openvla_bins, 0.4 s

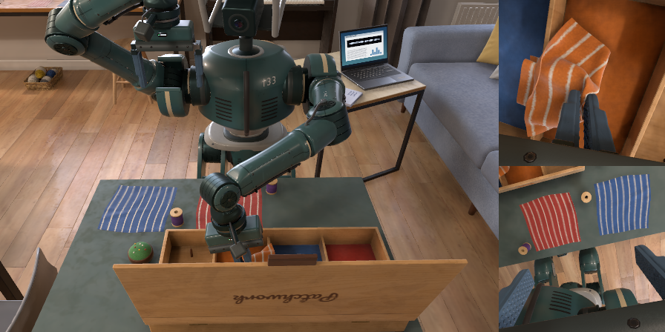R -167 -183 804, 0 79 62, -100 1 -1, 110. L -9 217 820, 22 81 55, -98 18 12, 6. Base. Camera 746, 0 -79 -62

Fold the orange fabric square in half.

128 128 128 128 128 128 255 117 138 136 129 126 130 15 128 128 128
